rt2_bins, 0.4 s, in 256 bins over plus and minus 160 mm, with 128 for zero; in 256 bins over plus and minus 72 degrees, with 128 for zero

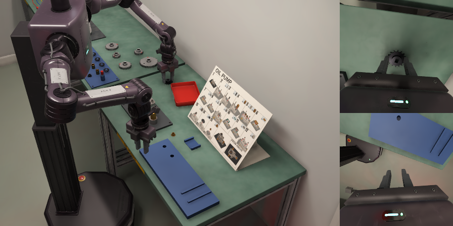R 373 -345 171, 0 0 -100, 82 -58 0, 29. L 468 388 -2, 0 0 -100, 85 52 0, 41. Base. Camera 490 -1447 1256, 0 77 -63, 100 0 0

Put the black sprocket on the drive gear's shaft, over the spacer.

0 128 128 128 128 128 128 187 128 128 128 128 128 128 252 128 128 128
